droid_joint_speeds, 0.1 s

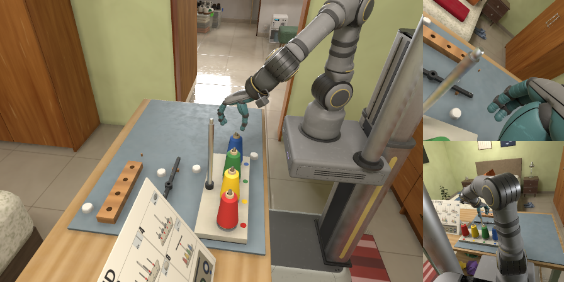R joints -17 0 33 113 -40 62 91, 375 226 239, -1 1 -100, 92 -40 -2, 46, tips 13 11 105, 18 70 105, 3 68 105. Torso joints 530. Base. Camera 373 889 662, 7 -80 -59, -99 -11 3

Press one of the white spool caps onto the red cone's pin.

[0.25, -0.21, -0.80, 0.01, 0.77, -0.74, -2.08, 0.53, 0.000, -0.061, 0.010, 0.003, 0.044, 0.007, 0.000, 0.028, 0.010, 0.000, 0.000, 0.000, 0.00]
